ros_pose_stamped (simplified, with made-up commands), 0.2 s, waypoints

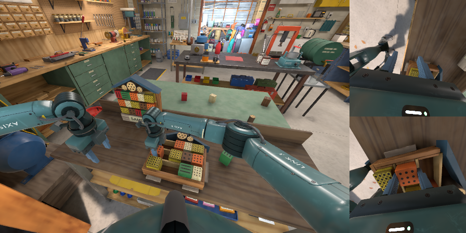R 467 85 74, -2 0 -100, 96 -26 -2, 48. L 377 272 190, 1 0 -100, 97 -26 1, 52. Base. Head 0 40. Camera 114 0 582, 77 0 -64, 0 -100 0
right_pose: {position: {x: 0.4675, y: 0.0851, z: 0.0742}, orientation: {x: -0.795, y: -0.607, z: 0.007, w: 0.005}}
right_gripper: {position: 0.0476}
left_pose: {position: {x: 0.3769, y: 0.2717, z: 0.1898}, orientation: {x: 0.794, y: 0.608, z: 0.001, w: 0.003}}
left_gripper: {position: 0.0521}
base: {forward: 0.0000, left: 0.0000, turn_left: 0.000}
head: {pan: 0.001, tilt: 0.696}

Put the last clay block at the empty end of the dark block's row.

right_pose: {position: {x: 0.4673, y: 0.0851, z: 0.0692}, orientation: {x: -0.795, y: -0.606, z: 0.004, w: 0.002}}
right_gripper: {position: 0.0378}
left_pose: {position: {x: 0.3768, y: 0.2717, z: 0.1897}, orientation: {x: 0.794, y: 0.608, z: 0.002, w: 0.003}}
base: {forward: 0.0000, left: -0.0001, turn_left: 0.000}
